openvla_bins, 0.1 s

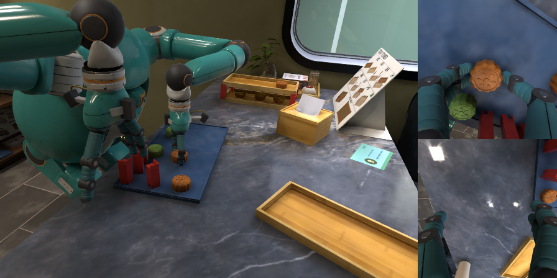R -162 51 510, -4 89 46, 33 -42 84, 126, tips 0 -75 146, 12 74 147, -12 74 147. L -87 47 874, -4 89 46, 19 46 -87, 44, tips 0 30 146, 12 -30 147, -12 -31 147. Base. Camera 472, 4 -89 -46

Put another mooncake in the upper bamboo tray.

128 128 128 128 128 128 255 128 128 128 128 128 128 128 128 128 128 128 128 128 128 128 58 128 128 128 128 129 128 128 128 128 128 128 128
